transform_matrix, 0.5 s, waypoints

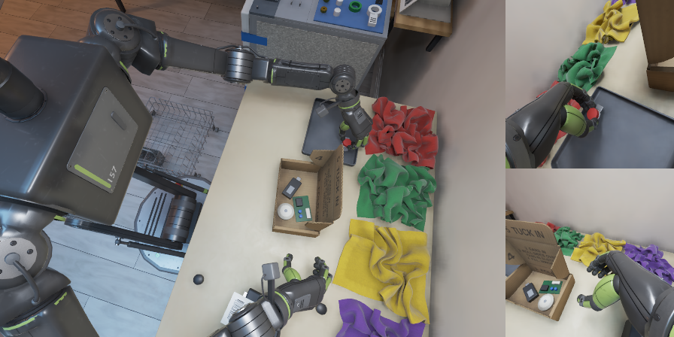R 528 -131 953, -2 61 -79, 100 3 -1, 51, tips 16 14 125, 21 79 125, 4 80 125, -12 80 122, -27 82 110. L 646 274 841, 1 -1 -100, -81 58 -1, 19, tips 15 -31 124, 24 -64 125, 6 -65 125, -9 -40 57, -21 -41 52. Base. Camera 423 -176 1615, -8 36 -93, 98 18 -1
right matrix: -0.014 1.000 -0.024 0.528 0.789 0.026 0.614 -0.131 0.614 -0.011 -0.789 0.953; gripper: 0.051; thumb: 0.016 0.014 0.125; index: 0.021 0.079 0.125; middle: 0.004 0.080 0.125; ring: -0.012 0.080 0.122; little: -0.027 0.082 0.110
left matrix: -0.585 -0.811 0.008 0.646 -0.811 0.585 -0.007 0.274 0.001 -0.011 -1.000 0.841; gripper: 0.019; thumb: 0.015 -0.031 0.124; index: 0.024 -0.064 0.125; middle: 0.006 -0.065 0.125; ring: -0.009 -0.040 0.057; little: -0.021 -0.041 0.052
base: 0.000 0.000 0.000

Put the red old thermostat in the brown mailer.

right matrix: -0.014 1.000 -0.024 0.528 0.789 0.026 0.613 -0.131 0.614 -0.011 -0.790 0.953; index: 0.021 0.080 0.125; middle: 0.004 0.079 0.125; ring: -0.012 0.081 0.122
left matrix: -0.585 -0.811 0.008 0.647 -0.811 0.585 -0.007 0.274 0.001 -0.011 -1.000 0.868; gripper: 0.004; thumb: 0.016 -0.046 0.119; index: 0.023 -0.057 0.123; middle: 0.006 -0.058 0.122; ring: -0.010 -0.043 0.056; little: -0.021 -0.041 0.051
